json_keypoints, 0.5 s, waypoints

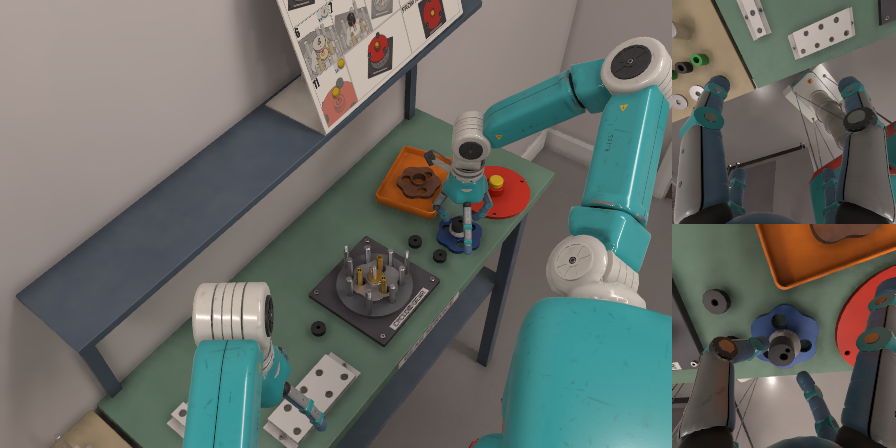R 242 -571 62, 0 0 -100, -96 -27 0, 43, tips 0 -28 123, 96 0 109, 0 28 123, -96 0 108. L 418 17 323, 0 0 -100, 0 -100 0, 126, tips 0 73 123, 73 0 123, 0 -73 123, -73 0 123. Camera 197 328 1100, 21 -61 -77, -96 -27 -5
{"right": {"points": [242.7, -571.5, 182.5, 272.7, -562.6, 62.5, 212.1, -579.6, 62.5], "thumb": [0.0, -28.1, 122.9], "index": [96.3, 0.0, 108.5], "middle": [0.0, 28.2, 123.0], "ring": [-96.2, 0.0, 108.4]}, "left": {"points": [418.5, 17.0, 442.6, 418.3, -56.0, 322.6, 418.4, 90.1, 322.5], "thumb": [0.0, 72.7, 123.1], "index": [72.8, 0.0, 123.1], "middle": [0.0, -72.8, 123.1], "ring": [-72.8, 0.0, 123.1]}}

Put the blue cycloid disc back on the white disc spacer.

{"right": {"points": [242.8, -570.6, 147.9, 275.7, -561.5, 27.5, 207.8, -580.6, 28.2], "thumb": [0.0, -32.1, 122.9], "index": [96.1, 0.0, 108.8], "middle": [0.0, 32.2, 123.0], "ring": [-95.7, 0.0, 108.9]}, "left": {"points": [418.9, 17.0, 442.5, 418.7, -56.1, 322.5, 418.7, 90.0, 322.4]}}
